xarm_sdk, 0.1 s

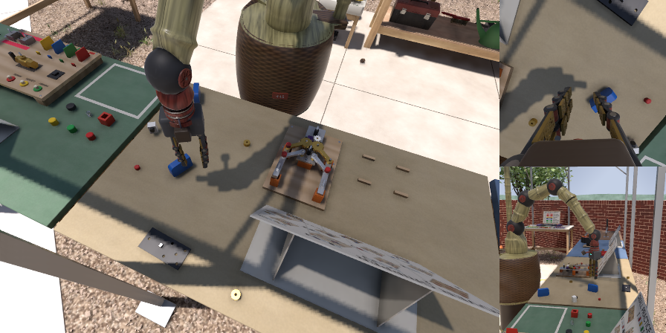R 565 -250 936, 0 1 -100, 19 -98 -1, 44. Base. Camera 950 -89 1501, -55 -1 -83, -7 100 4
arm.set_servo_cartesian([565.0, -250.4, 936.4, -179.3, -0.3, 11.2])
arm.set_gripper_position(282)
base.move(0.0, 0.0, 0.0)

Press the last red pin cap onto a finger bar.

arm.set_servo_cartesian([567.3, -321.9, 928.3, -180.0, -0.2, 11.2])
base.move(0.2, 0.1, 0.0)
